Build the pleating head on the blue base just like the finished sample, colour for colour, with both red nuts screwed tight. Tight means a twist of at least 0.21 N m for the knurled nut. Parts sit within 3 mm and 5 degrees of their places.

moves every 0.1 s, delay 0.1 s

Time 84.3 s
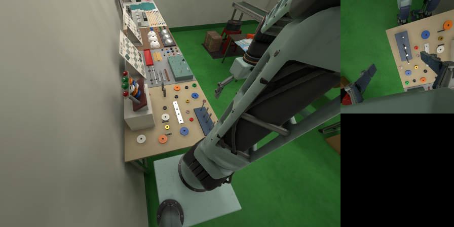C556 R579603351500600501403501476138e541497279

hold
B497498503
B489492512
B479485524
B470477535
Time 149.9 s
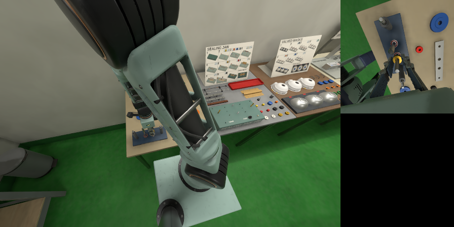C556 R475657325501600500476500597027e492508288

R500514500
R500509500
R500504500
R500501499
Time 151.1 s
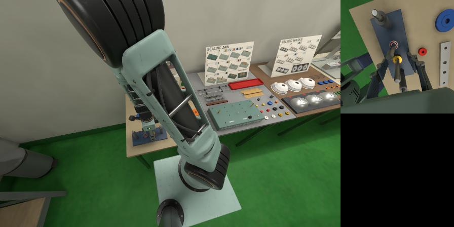C556 R475663325500600500476500597074e488512294

R500498500
R500492500
R500484500
R500472500
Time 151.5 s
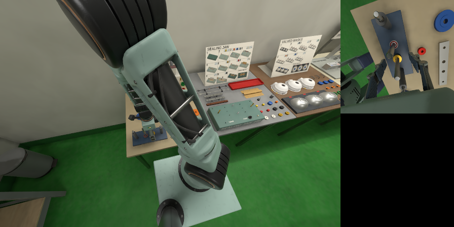C556 R475661325500600500476500597077e489511293

R499463502
R496458506
R491457513
R487466520
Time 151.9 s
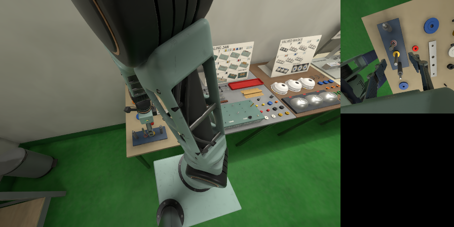C556 R474644327499600500476499597077e499504283

R482477526
R476489534
R473500539
R473512539
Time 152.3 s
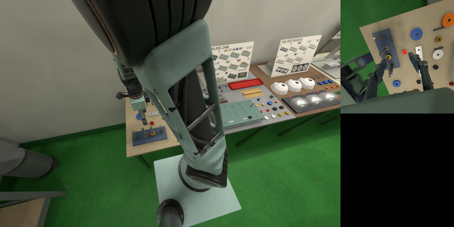C556 R465635340500600500476500597077e499504283

R474521537
R477528533
R480530529
R484528524
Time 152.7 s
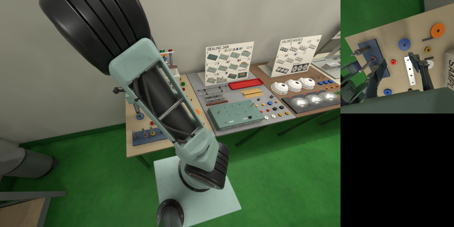C556 R455645355501600499476501597077e484515295

R488524518
R493517511
R496512505
R499506501
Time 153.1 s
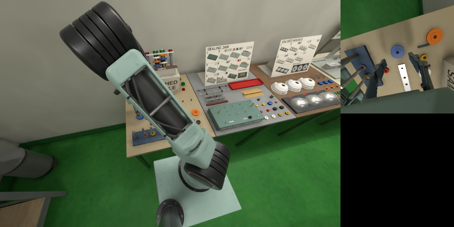C556 R450654361501600500476501597077e476524303

R500502500
hold
hold
R499506500
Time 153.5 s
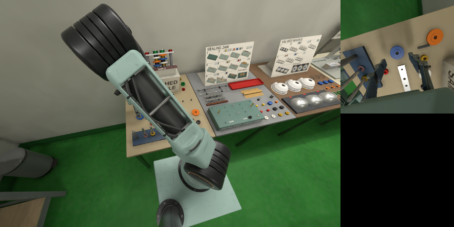C556 R450655362500600500476500597077e476525303

R498512500
R497518500
R496521500
R498521500
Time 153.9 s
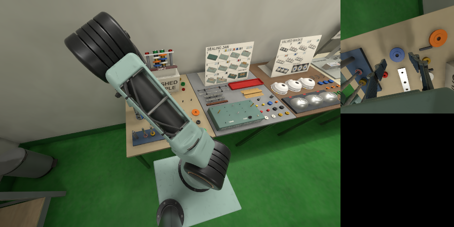C556 R449660362500600500476500597077e474528305

R499517500
R500512500
R500508499
hold
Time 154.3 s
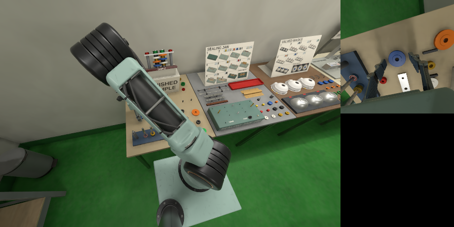C556 R448668362500600500476500597077e472532308

hold
hold
R500500500500500500469
hold
hold
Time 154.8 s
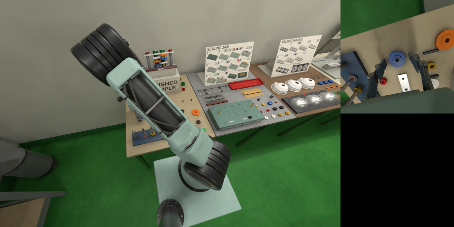C556 R448669361500600500476500597074e471533308

hold
hold
hold
R500496500
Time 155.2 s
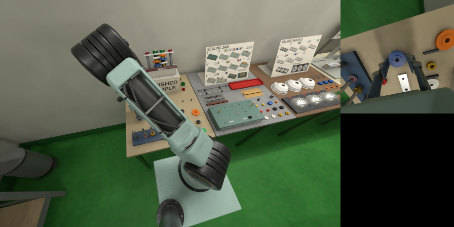C556 R448669361500600500476500597056e471533308

R500490500
R502481496
R505473489
R508468481
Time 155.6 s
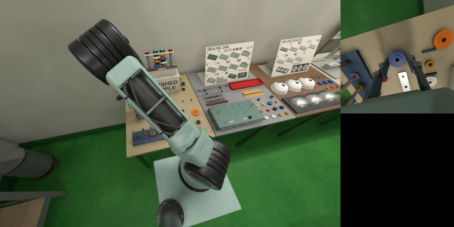C556 R449664361500600500476500597055e473530306

R510466474
R512466469
R513466467
R514468466
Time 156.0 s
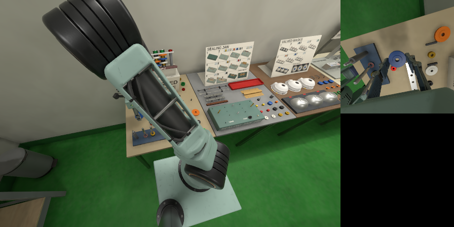C556 R452652352499600501476499597055e481517295

R514469466
R514473466
R514477465
R512486469
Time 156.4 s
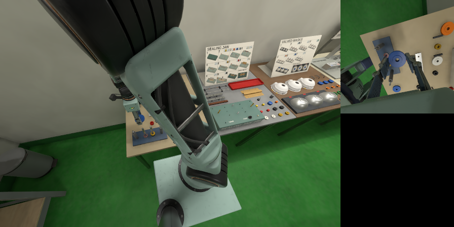C556 R459636335499600501476499597055e495505282

R511496473
R508504481
R504508490
R501507496
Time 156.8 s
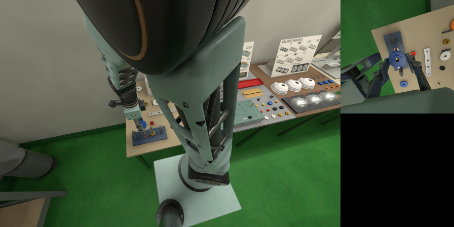C556 R464633324500600501476499597055e504501276

hold
hold
hold
R500500500
hold
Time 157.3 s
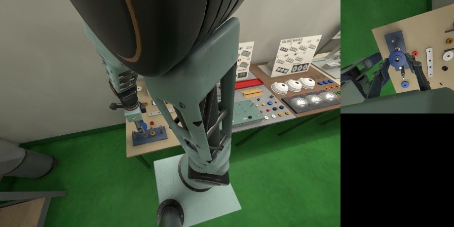C556 R464635322500600500476500597055e503501276

hold
R500503500
R499507500
R499508500
R500507500
R501509500
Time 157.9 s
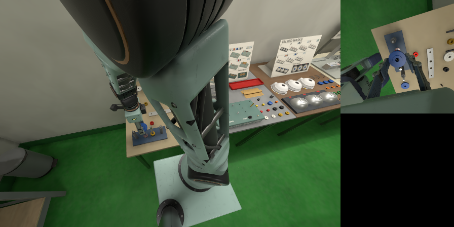C556 R464638322500600500476500597055e501502277

R501513500
R500522500
R499530500
R500533500
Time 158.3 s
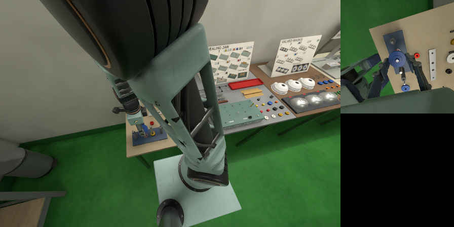C556 R464644322500600500476500597055e496504279

R500531500
R500527500
R500522500
R500515500
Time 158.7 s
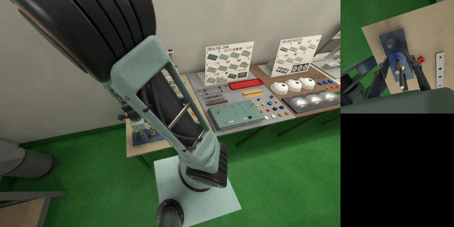C556 R464658322500600500476500597055e486511286

R500509500
R500504500
hold
hold
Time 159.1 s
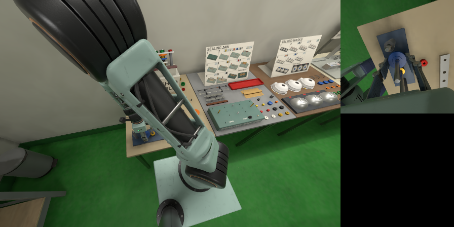C556 R464663322500600500476500597055e483514290

R500500500
hold
R500502500
R500503500
R500503500
R500502500
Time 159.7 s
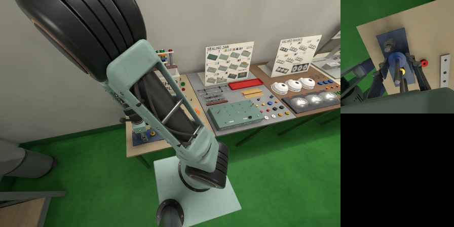C556 R464664322500600500476500597055e483514290

R500503500
R500503500
hold
R500500500
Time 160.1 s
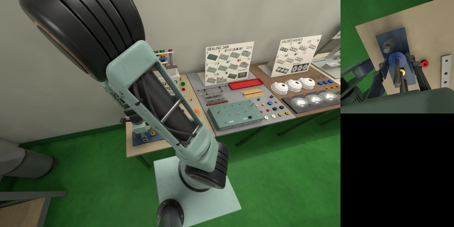C556 R464665323500600500476500597055e482515291

hold
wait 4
R500500500500500500515
hold
hold
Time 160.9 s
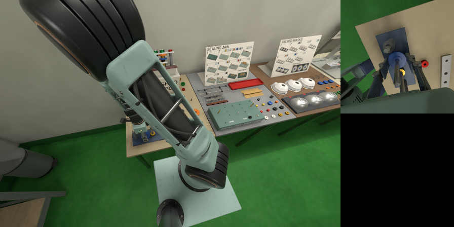C556 R464665323500600500476500597057e482515291

hold
R500498500
R500491500
R500482499
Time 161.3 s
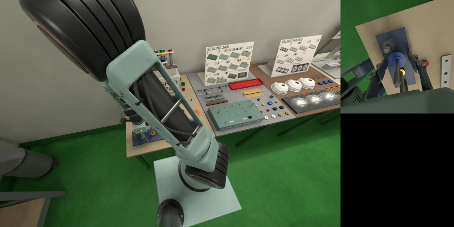C556 R464665323500600500476500597070e482514291

R500471499
R500462501
R502457505
R505456511
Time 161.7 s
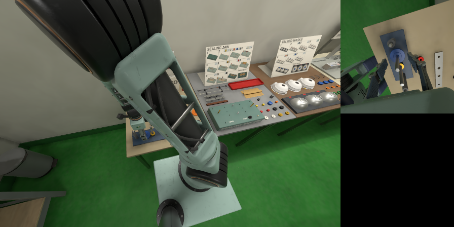C556 R464652323500600500476500597070e490508283

R510463520
R513473529499500499500
R517485539
R520495544
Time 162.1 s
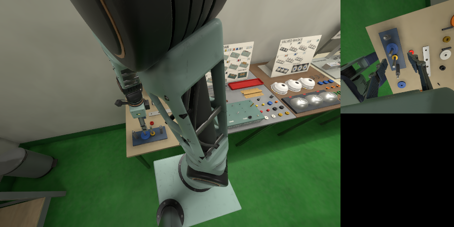C556 R468636331500600500476500597070e501502280

R521503545
R521508545
R521513543
R520516543
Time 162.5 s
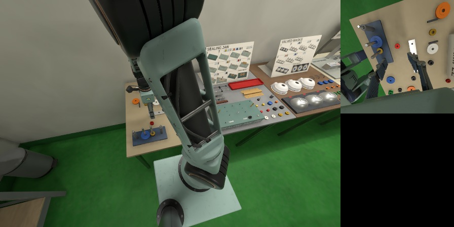C556 R476636348500600499476501597070e497506291

R520516543
R521516544
R520516544501500501500
R519516543
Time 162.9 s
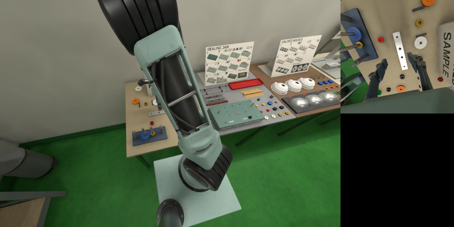C556 R486643370501600499476501597070e494514306

R520516541
R517515536
R514514530
R511513523
